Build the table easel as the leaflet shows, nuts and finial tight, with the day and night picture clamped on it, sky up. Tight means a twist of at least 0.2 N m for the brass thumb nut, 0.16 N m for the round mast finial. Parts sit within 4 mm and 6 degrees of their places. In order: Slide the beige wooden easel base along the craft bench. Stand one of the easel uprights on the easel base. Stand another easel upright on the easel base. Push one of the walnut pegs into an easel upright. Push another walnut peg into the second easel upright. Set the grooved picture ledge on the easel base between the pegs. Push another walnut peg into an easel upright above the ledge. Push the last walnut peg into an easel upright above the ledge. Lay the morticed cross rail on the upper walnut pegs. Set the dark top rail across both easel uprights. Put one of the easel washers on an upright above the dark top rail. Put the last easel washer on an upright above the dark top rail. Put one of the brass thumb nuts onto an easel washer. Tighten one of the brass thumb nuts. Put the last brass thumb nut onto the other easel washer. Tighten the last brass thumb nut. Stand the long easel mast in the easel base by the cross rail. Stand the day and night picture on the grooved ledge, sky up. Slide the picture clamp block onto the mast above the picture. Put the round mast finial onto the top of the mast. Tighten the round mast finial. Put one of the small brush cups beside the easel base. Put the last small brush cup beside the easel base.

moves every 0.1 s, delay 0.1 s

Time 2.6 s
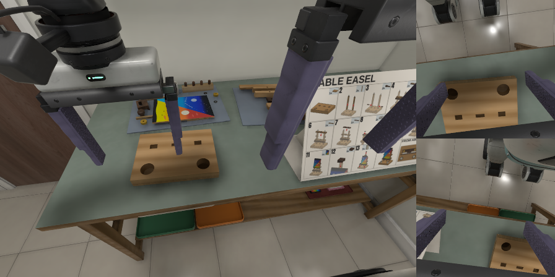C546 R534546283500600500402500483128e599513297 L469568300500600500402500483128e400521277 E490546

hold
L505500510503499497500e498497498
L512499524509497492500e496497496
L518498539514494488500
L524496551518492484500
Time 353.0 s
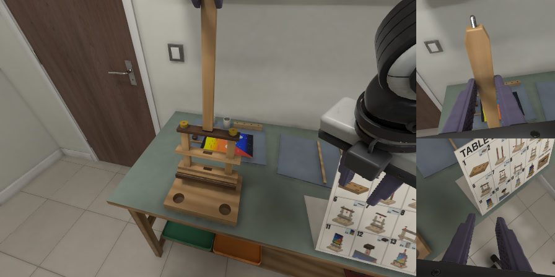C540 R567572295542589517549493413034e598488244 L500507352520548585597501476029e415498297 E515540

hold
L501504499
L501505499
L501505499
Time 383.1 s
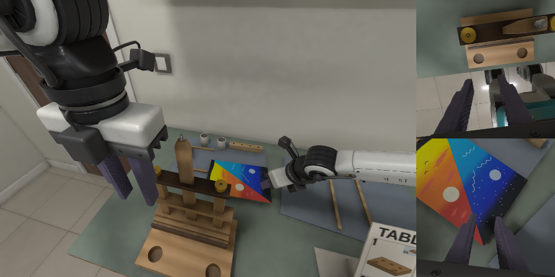C540 R553637343487590541596500529030e607538268 L470573292500600500597500476040e396519299 E515540

B496500500
B485500500
B471500500
B457500500
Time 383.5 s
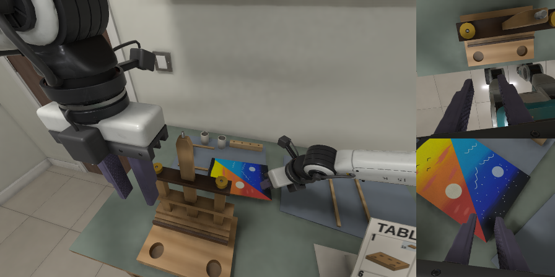C540 R553637342487590541596500529030e607538269 L470574292499600499597500476040e396518300 E515540

B448500500
B443500500
B443500500
B448500500
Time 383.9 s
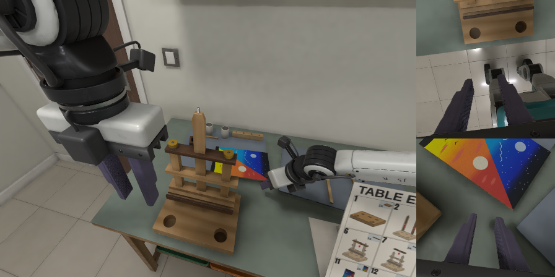C540 R553637343487590541596500529030e608538272 L470573292500600500597500476040e397518302 E515540

B457500500
B469500500
B483500500
hold
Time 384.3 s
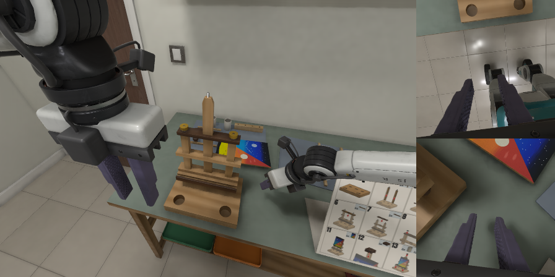C540 R553637343488590542596500529030e608538270 L470573292500600500597500476040e397519301 E515540

hold
hold
hold
hold
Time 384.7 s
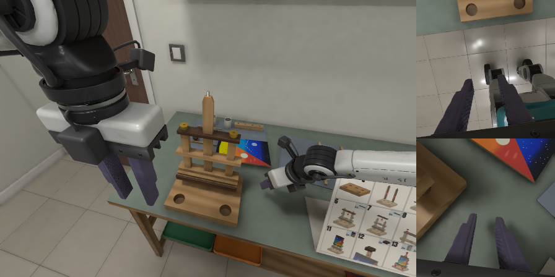C540 R553637342488590541596500529030e607538268 L470573292500600500597500476040e396518299 E515540

hold
hold
R496504487491505502486
R490508473480510504500
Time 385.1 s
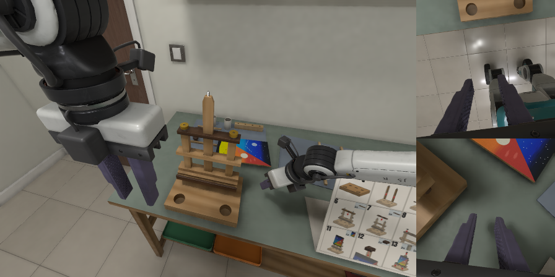C540 R553637342488591540596501528030e607538268 L470573292500600500597500476040e396518299 E515540

R485509462472515506500
R481508455467518508500
R477503453464520509500
R474497455464522510500
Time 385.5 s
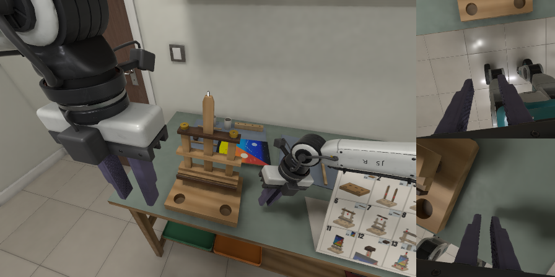C540 R546641324483598501598517500016e603541272 L470573292500600500597500476040e396518299 E515540

R473488459466525510500
R472481464467526510500
R471473472470528511500
R471466479472530511500
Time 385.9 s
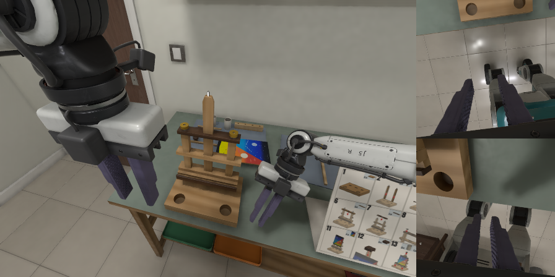C540 R533634308460584464586520453016e599548275 L470573292500600500597500476040e396518299 E515540

R473460487474531511500
R476456496476532512500e522500482
R480453505479534512500e527496477
R483451512482535512500e528494475
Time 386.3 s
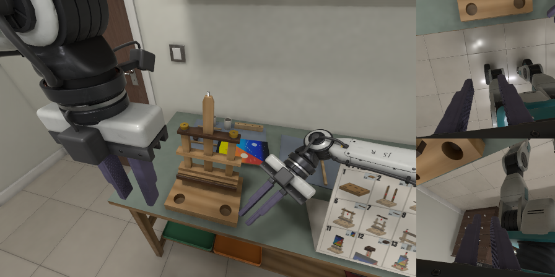C540 R522616303429560464550506414016e606550269 L470574292500600500597500476040e396519299 E515540

R488450520484535513500
R494451527485535513500
R501454534488535513500
R507458540490535513500
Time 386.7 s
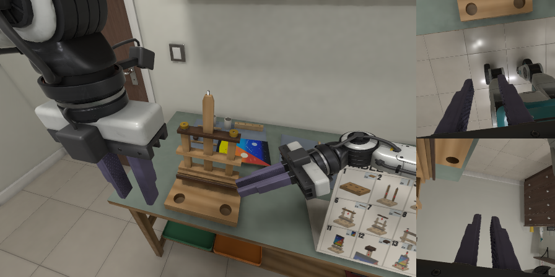C540 R518594313408540497499488401016e618547257 L470573292500600500597500476040e396518299 E515540

R513462545491535513500
R518468548492535513500
R524476550494535514500
R529484551495535515500
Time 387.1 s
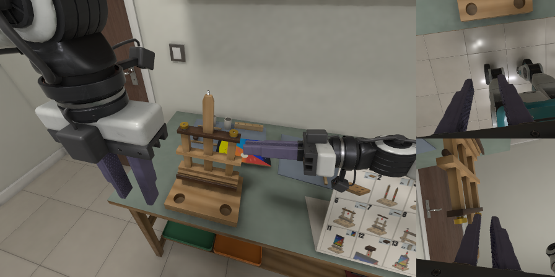C540 R524578334412524542452471417016e625545246 L470573292500600500597500476040e396518299 E515540

R533494551495535516500
R536503550495534516500
R538514545495533517500
R538524540495533519500e479567498
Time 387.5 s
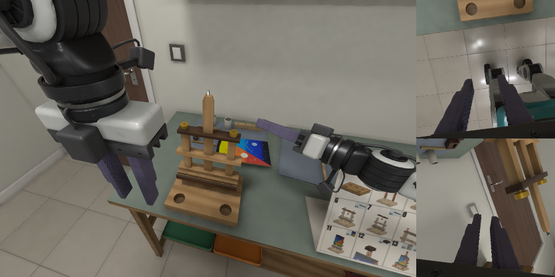C540 R539576355440511579428450453016e626557243 L470573292500600500597500476040e396518299 E515540

R537534533494532520500e470568497
R534540527494530521500
R531550518492528522500
R526555510491526523500e457552493
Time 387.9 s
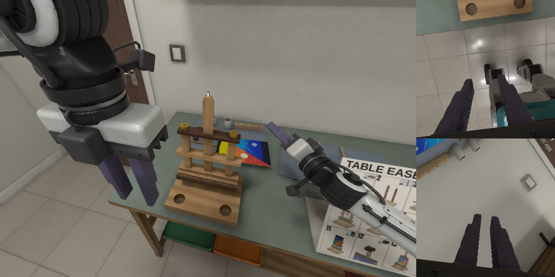C540 R554593369478509597435425492016e614586242 L470574292500600500597500476040e396519299 E515540

R519559502490524524500e458543492
R512561495489521524500e460536491
R506562489488519524500e463530490
R503561487488517524500e466524490
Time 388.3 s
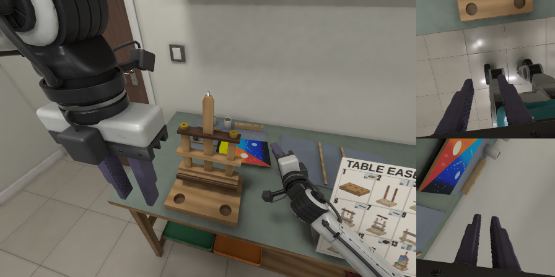C540 R562618369506523597468408523016e597604238 L470573292500600500597500476040e396518299 E515540

R503559491489515522500e469518494
R503555497491513519500e472511501
R503540508494509512500e480504509
R503522515497504506500
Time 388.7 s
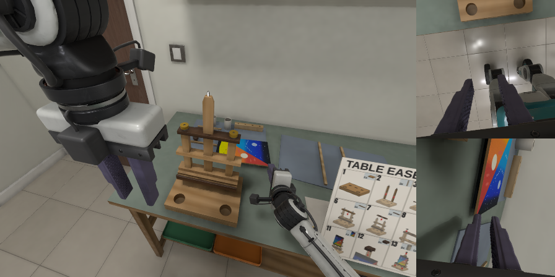C540 R563643366516541590505409540016e584613236 L470573292500600500597500476040e396519299 E515540

R502508512
hold
hold
hold
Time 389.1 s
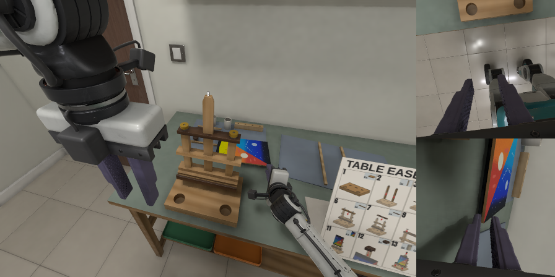C540 R564646370517542589508409541016e580612240 L470573292500600500597500476040e396518299 E515540

R503505509
R505510519500499499500
R504510521
R504508518
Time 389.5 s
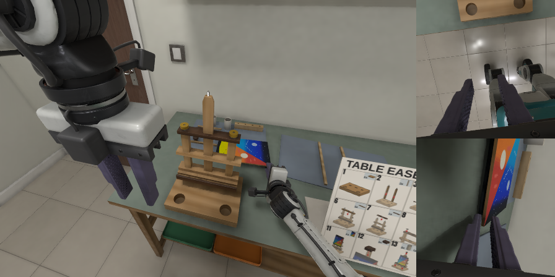C540 R566649375517542589507409542016e578611243 L470573292500600500597500476040e396518299 E515540

R503505514e488497511
R502503510e488499508
R500501506
R500500502
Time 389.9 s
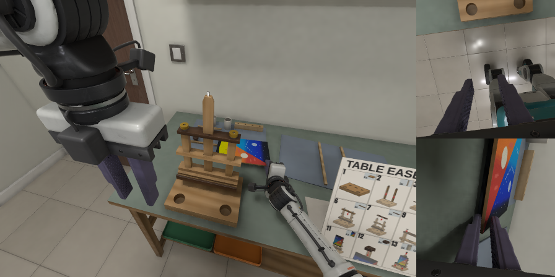C540 R567651381516542589507409542016e574609249 L470573292500600500597500476040e396518299 E515540

hold
R500500500500500500495
hold
hold
R500500500500500500496
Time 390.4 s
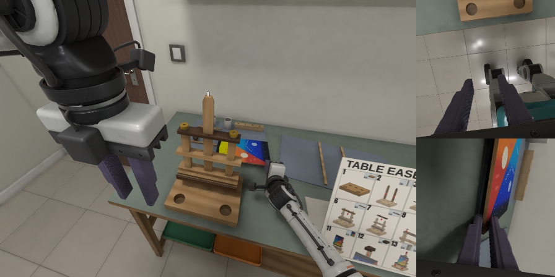C540 R567651381516542589507409542013e573609249 L470573292500600500597500476040e396518299 E515540

hold
hold
hold
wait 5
R501490501500500500490
